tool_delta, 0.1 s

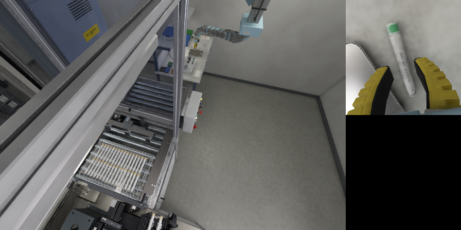R 377 1348 2221, 0 100 0, 43 0 90, 40. Base. Camera 1379, 0 84 54, 100 0 0

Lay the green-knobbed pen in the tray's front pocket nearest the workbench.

R501500504500500500499 B500500500
